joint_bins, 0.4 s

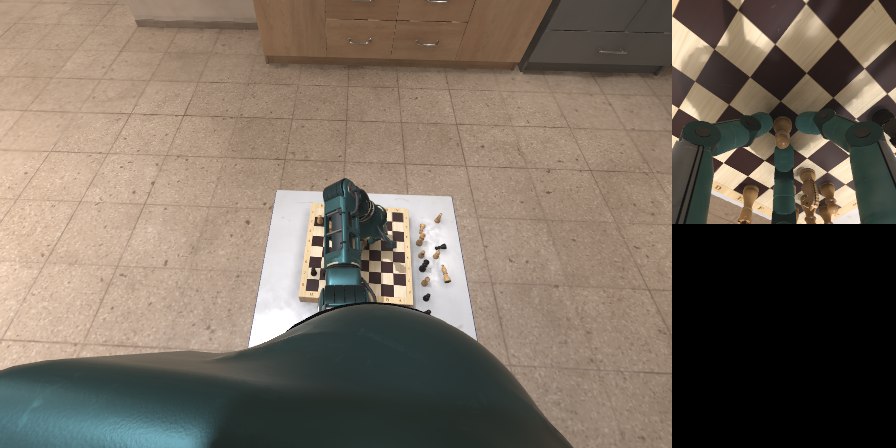R joints -20 24 70 -40 -89 -96, 517 88 469, 0 0 -100, -44 90 0, 25, tips 0 -21 152, 18 11 152, -18 10 153. Torso joints 385. Camera 94 23 1264, 48 17 -86, 34 -94 0

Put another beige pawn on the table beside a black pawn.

128 128 128 128 128 128 14 128 133 128 124 126 128 133 125 127 128
